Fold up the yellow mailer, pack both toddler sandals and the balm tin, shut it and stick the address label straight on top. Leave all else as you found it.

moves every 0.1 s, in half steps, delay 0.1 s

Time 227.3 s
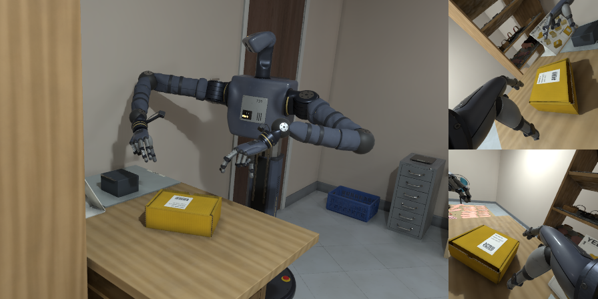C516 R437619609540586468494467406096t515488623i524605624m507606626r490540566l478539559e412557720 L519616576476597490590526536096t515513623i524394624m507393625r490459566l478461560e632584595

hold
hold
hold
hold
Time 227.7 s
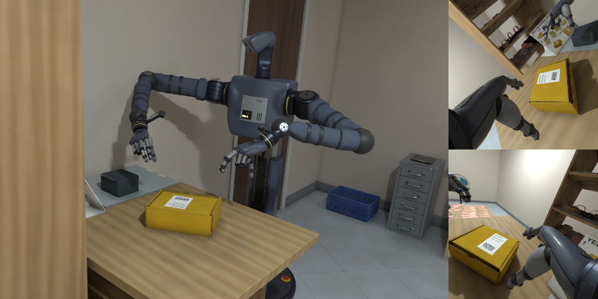C516 R437619609540586468494467406096t515488623i524605624m507606626r490540566l478539559e412557720 L519616576476597490590526536096t515513623i524394624m507393625r490459566l478461560e632584595

done
